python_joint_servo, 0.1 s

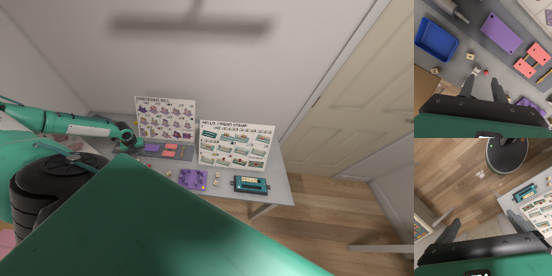R joints 49 77 -25 126 -82 115 -134, 406 -410 494, 0 0 -100, 0 100 0, 110. L joints 52 95 -100 106 77 -43 -115, 305 592 122, 0 -1 -100, 74 -67 0, 40. Torso joints 837. Base. Head 29 52. Camera 119 37 822, 54 30 -78, 48 -88 0
right.servo_j([0.848, 1.337, -0.432, 2.201, -1.438, 2.007, -2.339])
right.gripper.move(0.110)
left.servo_j([0.903, 1.651, -1.742, 1.859, 1.342, -0.758, -2.004])
left.gripper.move(0.040)
torso.move(0.837)
base.move(0.000, 0.000, 0.000)
head.move(0.501, 0.900)

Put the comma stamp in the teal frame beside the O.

right.servo_j([0.848, 1.338, -0.431, 2.201, -1.438, 2.006, -2.339])
left.servo_j([0.863, 1.633, -1.770, 1.751, 1.411, -0.669, -2.157])
